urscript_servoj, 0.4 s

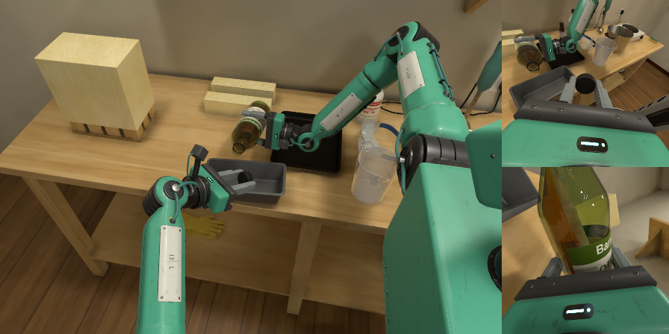R joints 5 93 -59 103 -75 -56 -95, 505 -628 129, 100 -9 0, -1 -19 98, 80. L joints 67 -6 -72 74 -62 66 -64, 439 -303 253, -59 -70 -41, -77 64 0, 36. Torso joints 765. Camera 313 222 893, 14 -66 -74, -98 -20 -1
servoj([0.0850, 1.6300, -1.0279, 1.7954, -1.3140, -0.9803, -1.6547]) # right
rq_move(68) # right
servoj([1.1654, -0.1008, -1.2564, 1.2992, -1.0786, 1.1484, -1.1100]) # left
rq_move(171) # left
set_torso([0.765])

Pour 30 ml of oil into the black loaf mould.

servoj([0.0851, 1.6321, -1.0265, 1.7963, -1.3145, -0.9808, -1.6772]) # right
rq_move(92) # right
servoj([1.1650, -0.0995, -1.2565, 1.3016, -1.0789, 1.1476, -1.1095]) # left
rq_move(194) # left
